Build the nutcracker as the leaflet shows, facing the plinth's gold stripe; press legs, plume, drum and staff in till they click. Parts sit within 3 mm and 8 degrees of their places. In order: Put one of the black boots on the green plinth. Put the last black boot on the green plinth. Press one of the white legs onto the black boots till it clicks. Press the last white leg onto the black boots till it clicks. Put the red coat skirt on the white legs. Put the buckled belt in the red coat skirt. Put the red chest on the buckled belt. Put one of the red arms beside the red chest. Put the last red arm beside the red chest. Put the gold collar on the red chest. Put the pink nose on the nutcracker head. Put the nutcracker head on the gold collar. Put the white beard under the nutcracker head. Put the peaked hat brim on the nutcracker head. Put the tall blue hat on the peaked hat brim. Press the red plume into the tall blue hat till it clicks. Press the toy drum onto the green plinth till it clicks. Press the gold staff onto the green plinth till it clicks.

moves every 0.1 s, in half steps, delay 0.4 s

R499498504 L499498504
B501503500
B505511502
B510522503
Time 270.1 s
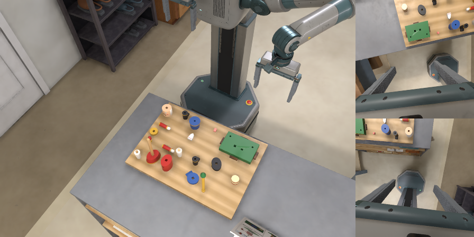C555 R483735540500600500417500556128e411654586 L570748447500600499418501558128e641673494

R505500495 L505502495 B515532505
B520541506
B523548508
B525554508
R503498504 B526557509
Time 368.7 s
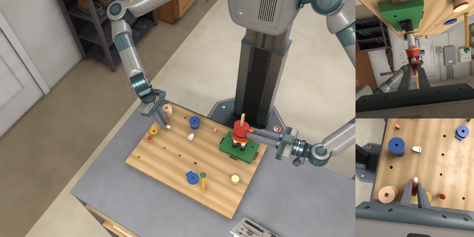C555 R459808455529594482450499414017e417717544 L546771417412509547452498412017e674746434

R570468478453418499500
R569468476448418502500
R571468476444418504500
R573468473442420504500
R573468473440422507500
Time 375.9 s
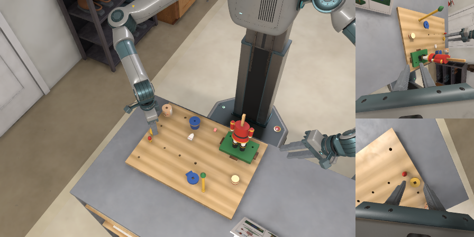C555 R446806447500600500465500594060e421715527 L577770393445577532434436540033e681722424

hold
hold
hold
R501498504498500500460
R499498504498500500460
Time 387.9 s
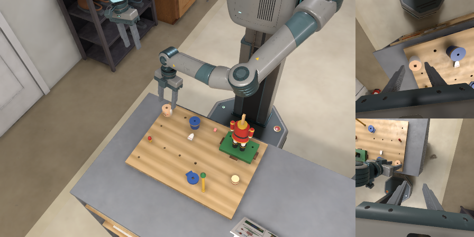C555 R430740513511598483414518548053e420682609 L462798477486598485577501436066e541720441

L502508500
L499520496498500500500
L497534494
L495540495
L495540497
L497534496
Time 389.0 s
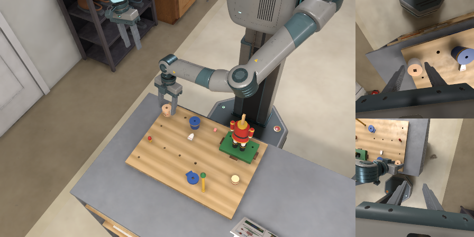C555 R431740513511598483414518548053e419682609 L461808475487598485577500436066e541725444

hold
L502498502500500500460
L502498502500500500460
L502498502500500500460
L504496499500500500490
L504496499500500500490
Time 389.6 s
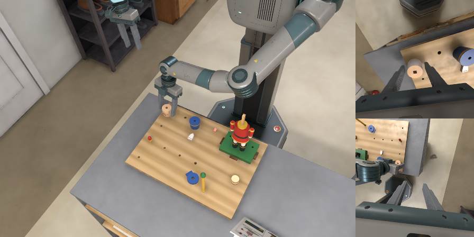C555 R431740513511598483414518548053e419682609 L461810475487598485577501436066e541726444

L504496499500500500490
L502494502
L502490502
L502476500500496502500
L505458493502490502500
L509440478507472503500
L517428463513450504500
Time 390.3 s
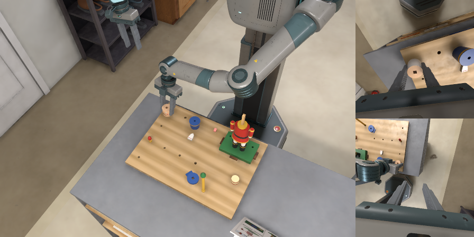C555 R431740513511598483414518548053e419682609 L461810475487598485577500436044e541726444

L526422446517428506500e527480452
L537418434519412505500
L548416430519402503500
L563414432521398503500
L577416432518398501500
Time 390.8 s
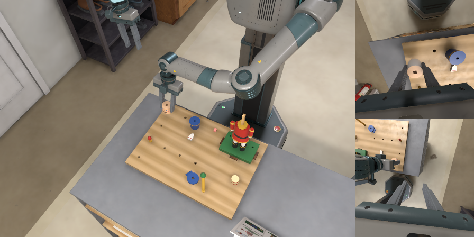C555 R431740513511598483414518548053e419682609 L462798470487598487589506455044e543723440

L587416431518398497500
L591416428518398495500e568472438
L592416426515396494500e571444431
L592416426515396492500e576420426
L595418430515396490500e577412432
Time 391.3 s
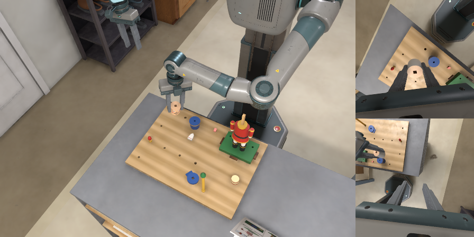C555 R431740513511598483414518548053e419683609 L475779455491599494594511532044e556720425

L595418432514396488500e582418440
L593418432512396488500e583416447
L591416432510398486500e582418456
L591414430510398484500e583408462
L593420434509396480500e583422470
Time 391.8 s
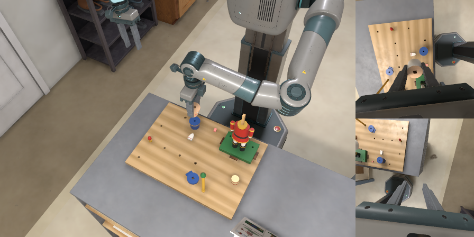C555 R431740513511598483414518548053e419683609 L495760438497600502540500592044e574708409

L599430441509396478500e581438476
Re499496496 L605452456507400479500e588442481
L611478474505408479500e597454486
Re500492498 L601496487503424481500e583476490
L576508497502446486500
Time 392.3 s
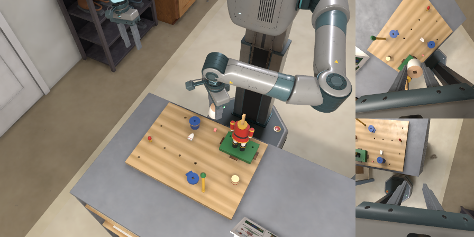C555 R431740513511598483414518548053e420683609 L516742422504599510459492591044e594689399

L544504500501468490500
L522504501
hold
hold
hold
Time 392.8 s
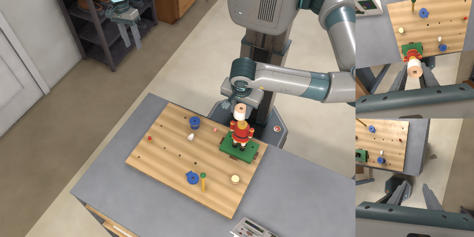C555 R431740513511598483414518548053e420683609 L536738417509598517414499550044e615681396

hold
hold
hold
L502500500
hold
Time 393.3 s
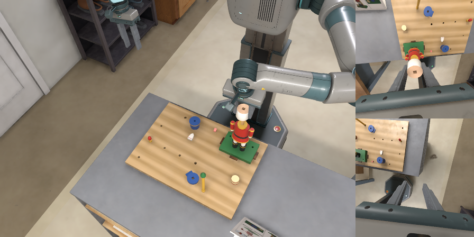C555 R431740513511598483414518548053e420682609 L538739417510598517412501547044e616681396

hold
hold
L507500509
L512502516
L515508522
L516512524500500502500
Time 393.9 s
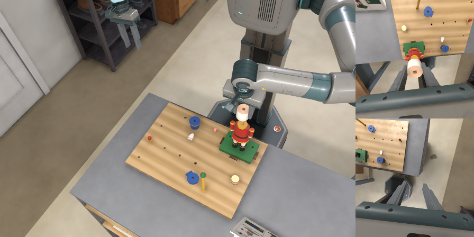C555 R431740513511598483414518548053e420682609 L538739417510598517412501547044e616681396

L513518518
L507520509
L502516502
L500510500
hold
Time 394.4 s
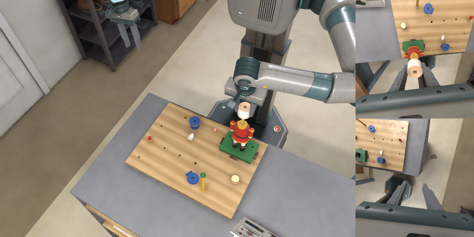C555 R431740513511598483414518548053e420682609 L540741421510598517412500547044e618682396

L502502502
hold
hold
hold
L504510501
